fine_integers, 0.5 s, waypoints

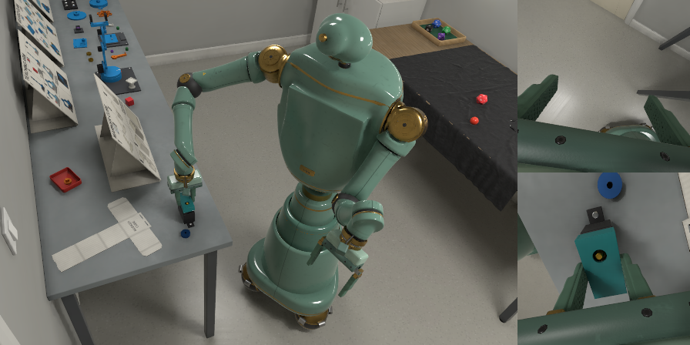R 433 -316 85, 0 0 -100, 86 -51 0, 41. L 504 272 263, 46 -12 -88, -25 -97 0, 110. Base. Camera 1190 431 1280, -61 -37 -70, -58 81 9
43255,-31550,8520,27235,15618,9,4124,50382,27225,26315,29664,-3805,7433,11000,0,0,0

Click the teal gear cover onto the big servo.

43255,-31550,6920,27245,15624,85,3114,50390,27202,26276,29669,-3802,7424,11000,28,34,-12
